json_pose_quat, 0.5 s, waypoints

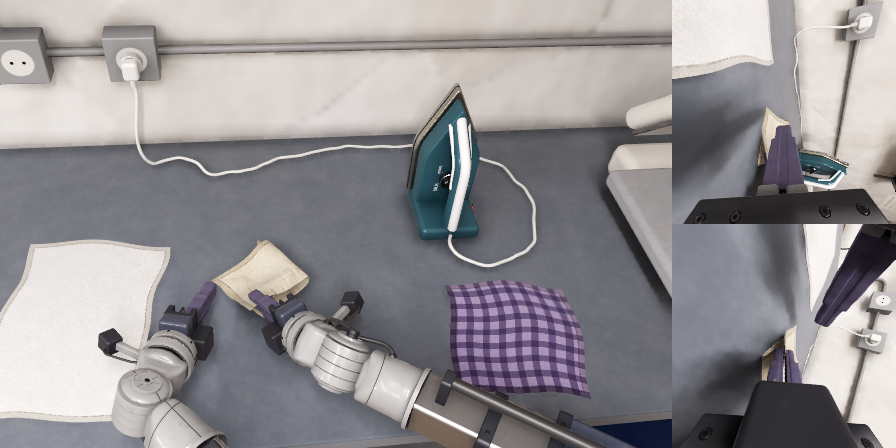R 756 -143 865, 84 -27 -47, 47 -6 88, 2. L 803 -89 900, 43 -84 -32, 19 -26 95, 0. Camera 313 310 1706, 39 -57 -73, -79 -61 6
{"right": {"position": [0.756, -0.143, 0.865], "rotation": [0.430, 0.669, 0.534, 0.287], "gripper": 0.002}, "left": {"position": [0.803, -0.089, 0.900], "rotation": [0.571, 0.784, 0.211, 0.121], "gripper": 0.000}}

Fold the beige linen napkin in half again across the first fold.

{"right": {"position": [0.752, -0.149, 0.871], "rotation": [0.440, 0.664, 0.529, 0.294], "gripper": 0.000}, "left": {"rotation": [0.570, 0.785, 0.211, 0.121]}}
